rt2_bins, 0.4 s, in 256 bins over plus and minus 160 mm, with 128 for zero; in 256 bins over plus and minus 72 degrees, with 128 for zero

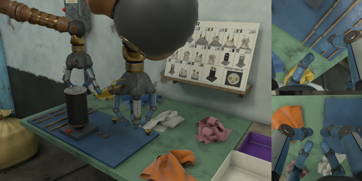R 511 -325 169, 0 0 -100, 71 70 0, 30, tips 0 -25 179, 24 0 178, 0 25 178, -25 0 178. L 635 110 165, -1 1 -100, -100 8 1, 24, tips 0 22 163, 143 0 160, 0 -22 163, -146 0 158. Base. Camera -64 -776 540, 74 58 -33, 61 -79 0

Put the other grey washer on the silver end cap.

0 128 128 128 128 128 128 216 128 128 128 128 128 128 128 128 128 128 128 128 144 140 65 128 128 138 224 128 128 128 127 128 129 128 128 128 128 128 128 128 128 128
